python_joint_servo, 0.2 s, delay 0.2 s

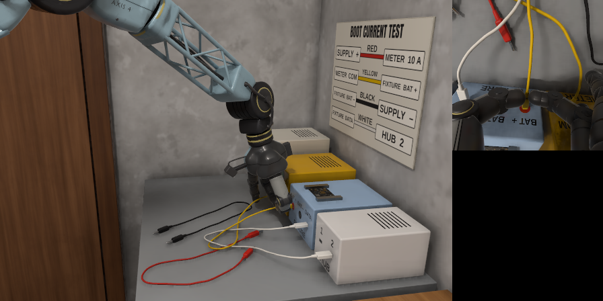R joints -3 56 6 69 -18 41 -56, 968 62 852, 27 -9 -96, 30 96 -1, 3, tips 0 -15 158, 30 95 176, 0 11 161, -30 95 177. Torso joints 464. Camera 390 -631 1261, 50 82 -28, 85 -52 0
arm.servo_j([-0.047, 0.978, 0.102, 1.212, -0.307, 0.711, -0.969])
arm.gripper.move(0.003)
arm.move_thumb(0.000, -0.015, 0.158)
arm.move_index(0.030, 0.095, 0.176)
arm.move_middle(0.000, 0.011, 0.161)
arm.move_ring(-0.030, 0.095, 0.177)
torso.move(0.464)

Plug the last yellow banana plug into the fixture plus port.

arm.servo_j([-0.043, 0.986, 0.105, 1.192, -0.307, 0.719, -0.979])
arm.gripper.move(0.000)
arm.move_thumb(0.000, 0.000, 0.148)
arm.move_index(0.030, 0.096, 0.175)
arm.move_middle(0.000, -0.013, 0.145)
arm.move_ring(-0.030, 0.095, 0.176)
